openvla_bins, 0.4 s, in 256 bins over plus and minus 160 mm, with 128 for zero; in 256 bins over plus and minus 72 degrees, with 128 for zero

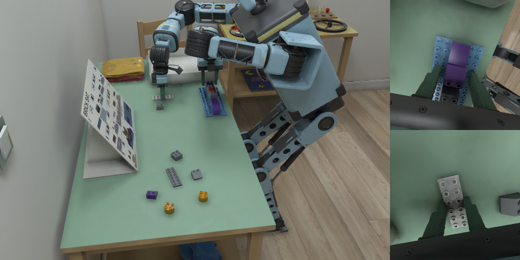R -151 -161 1768, 1 82 57, 12 57 -81, 31. L 69 -225 1774, 0 82 57, 99 -7 10, 49. Base. Camera 893, -1 -82 -57

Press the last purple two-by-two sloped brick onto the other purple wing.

129 121 123 128 131 130 1 122 113 97 128 117 120 113 128 128 128
